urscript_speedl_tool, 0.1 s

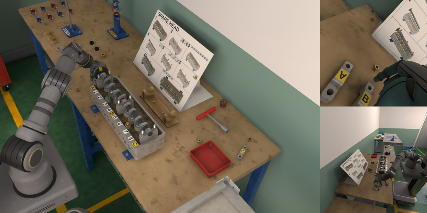R -270 1069 1240, -1 100 0, 92 1 39, 49, tips 13 -2 105, 13 83 106, 5 36 62. Base. Camera 1101, 1 72 70, 100 -2 0

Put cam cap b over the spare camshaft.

speedl(in_tool([-0.007, 0.001, 0.011, 0.00, 0.00, 0.00]), a=5)
rq_move(88)
set_thumb([0.000, 0.000, 0.000])
set_index([0.000, 0.000, 0.000])
set_middle([0.000, 0.000, 0.000])
set_base([0.000, 0.000, 0.00])
